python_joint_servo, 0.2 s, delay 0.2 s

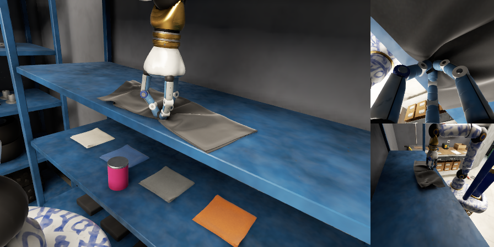R joints -7 -3 32 99 2 84 54, 320 224 1238, -1 0 -100, 97 -26 -1, 3, tips 0 -9 147, 7 5 147, -8 6 147. Torso joints 592. Camera 295 -276 1424, 15 91 -39, 99 -13 10
arm.servo_j([-0.125, -0.060, 0.550, 1.736, 0.040, 1.462, 0.935])
arm.gripper.move(0.003)
arm.move_thumb(0.000, -0.009, 0.147)
arm.move_index(0.007, 0.005, 0.147)
arm.move_middle(-0.008, 0.006, 0.147)
torso.move(0.592)

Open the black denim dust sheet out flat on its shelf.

arm.servo_j([-0.125, -0.060, 0.550, 1.738, 0.039, 1.460, 0.935])
arm.gripper.move(0.061)
arm.move_thumb(0.000, -0.037, 0.146)
arm.move_index(0.033, 0.019, 0.146)
arm.move_middle(-0.032, 0.019, 0.146)
